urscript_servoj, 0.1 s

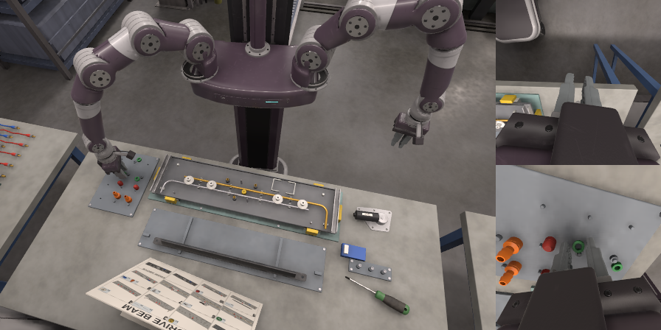R joints 50 60 33 68 0 20 22, 326 -508 22, -1 1 -100, -95 -30 0, 26. L joints 73 36 21 105 1 17 90, 165 532 163, 0 -1 -100, 27 96 0, 16. Torso joints 886. Base. Camera 805 87 1015, -49 -8 -87, -12 99 -2
servoj([0.8770, 1.0390, 0.5814, 1.1790, 0.0055, 0.3528, 0.3860]) # right
rq_move(185) # right
servoj([1.2777, 0.6369, 0.3685, 1.8355, 0.0099, 0.3054, 1.5785]) # left
rq_move(213) # left
set_torso([0.886])
set_base([0.000, 0.000, 0.0000])

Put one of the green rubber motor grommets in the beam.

servoj([0.8783, 1.0545, 0.5803, 1.1672, 0.0059, 0.3472, 0.3844]) # right
rq_move(214) # left
set_base([0.000, 0.000, 0.0004])
